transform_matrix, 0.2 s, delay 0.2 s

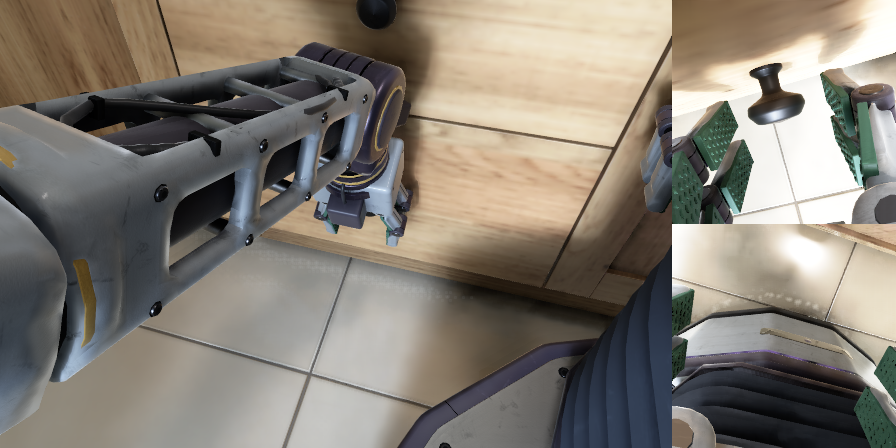R 347 53 346, 0 0 -100, 0 -100 0, 112. L 403 350 186, 37 0 -93, 0 -100 0, 60. Camera 26 261 616, 62 21 -75, 29 -96 -2
right matrix: 1.000 0.000 -0.002 0.347 0.000 -1.000 -0.002 0.053 -0.002 0.002 -1.000 0.346; gripper: 0.112
left matrix: 0.930 0.001 0.368 0.403 0.000 -1.000 0.002 0.350 0.368 -0.002 -0.930 0.186; gripper: 0.060

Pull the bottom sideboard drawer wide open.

right matrix: 1.000 0.000 -0.001 0.347 0.000 -1.000 -0.001 0.053 -0.001 0.001 -1.000 0.346
left matrix: 0.931 0.009 0.366 0.406 0.009 -1.000 0.003 0.350 0.366 0.000 -0.931 0.178; gripper: 0.000
